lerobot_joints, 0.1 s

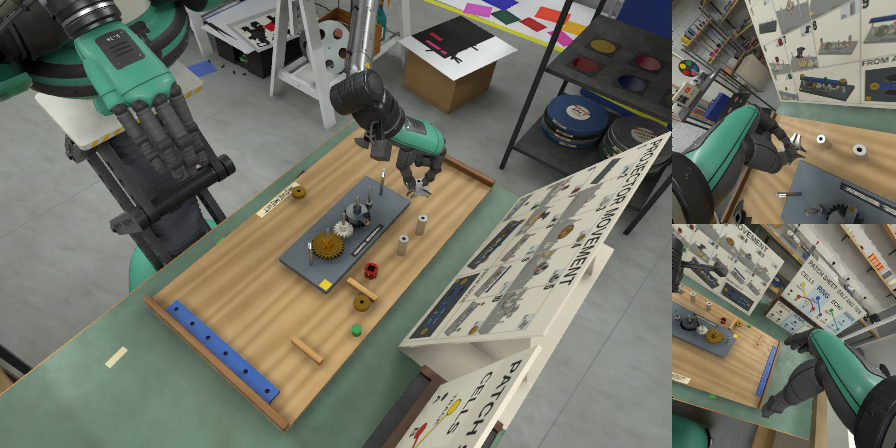R joints 99 44 -58 124 -107 108 -110, 417 -106 325, 0 0 -100, 100 0 0, 96, tips 15 -12 123, 21 106 124, 4 106 125, -13 107 122, -28 104 102. L joints 106 41 -111 95 57 -88 110, 578 241 105, 5 6 -100, -62 -78 -8, 2, tips 15 -34 124, 16 -56 125, 6 -45 63, -10 -42 56, -22 -42 51. Torso joints 276. Base. Camera 875 -282 724, -43 44 -79, 71 70 1
{"right_j1.pos": 98.5, "right_j2.pos": 44.3, "right_j3.pos": -58.4, "right_j4.pos": 123.5, "right_j5.pos": -106.6, "right_j6.pos": 108.0, "right_j7.pos": -110.1, "right_grip.pos": 100, "right_thumb_x.pos": 14.9, "right_thumb_y.pos": -12.0, "right_thumb_z.pos": 123.1, "right_index_x.pos": 21.1, "right_index_y.pos": 105.6, "right_index_z.pos": 124.2, "right_middle_x.pos": 3.9, "right_middle_y.pos": 106.2, "right_middle_z.pos": 125.3, "right_ring_x.pos": -12.5, "right_ring_y.pos": 106.7, "right_ring_z.pos": 121.6, "right_little_x.pos": -28.2, "right_little_y.pos": 104.3, "right_little_z.pos": 102.2, "left_j1.pos": 106.0, "left_j2.pos": 40.7, "left_j3.pos": -111.1, "left_j4.pos": 95.4, "left_j5.pos": 56.8, "left_j6.pos": -87.9, "left_j7.pos": 109.9, "left_grip.pos": 2, "left_thumb_x.pos": 14.9, "left_thumb_y.pos": -34.0, "left_thumb_z.pos": 124.1, "left_index_x.pos": 16.5, "left_index_y.pos": -55.9, "left_index_z.pos": 125.4, "left_middle_x.pos": 6.3, "left_middle_y.pos": -45.1, "left_middle_z.pos": 62.6, "left_ring_x.pos": -9.8, "left_ring_y.pos": -42.1, "left_ring_z.pos": 56.0, "left_little_x.pos": -21.8, "left_little_y.pos": -41.8, "left_little_z.pos": 50.8, "t1.pos": 276.1, "forward.pos": 0.0, "left.pos": 0.0, "turn_left.pos": 0.0}

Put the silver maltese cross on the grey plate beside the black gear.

{"right_j1.pos": 98.6, "right_j2.pos": 44.3, "right_j3.pos": -58.4, "right_j4.pos": 123.6, "right_j5.pos": -106.6, "right_j6.pos": 108.0, "right_j7.pos": -110.1, "right_grip.pos": 100, "right_thumb_x.pos": 14.9, "right_thumb_y.pos": -11.9, "right_thumb_z.pos": 123.1, "right_index_x.pos": 21.1, "right_index_y.pos": 105.6, "right_index_z.pos": 124.2, "right_middle_x.pos": 3.9, "right_middle_y.pos": 106.2, "right_middle_z.pos": 125.3, "right_ring_x.pos": -12.6, "right_ring_y.pos": 106.7, "right_ring_z.pos": 121.6, "right_little_x.pos": -28.2, "right_little_y.pos": 104.3, "right_little_z.pos": 102.2, "left_j1.pos": 108.4, "left_j2.pos": 45.9, "left_j3.pos": -110.4, "left_j4.pos": 104.4, "left_j5.pos": 54.9, "left_j6.pos": -83.7, "left_j7.pos": 101.7, "left_grip.pos": 0, "left_thumb_x.pos": 15.8, "left_thumb_y.pos": -42.6, "left_thumb_z.pos": 121.7, "left_index_x.pos": 17.9, "left_index_y.pos": -47.2, "left_index_z.pos": 122.7, "left_middle_x.pos": 6.3, "left_middle_y.pos": -45.1, "left_middle_z.pos": 62.5, "left_ring_x.pos": -10.8, "left_ring_y.pos": -42.8, "left_ring_z.pos": 55.3, "left_little_x.pos": -21.5, "left_little_y.pos": -41.8, "left_little_z.pos": 50.7, "t1.pos": 276.1, "forward.pos": 0.0, "left.pos": 0.0, "turn_left.pos": 0.0}
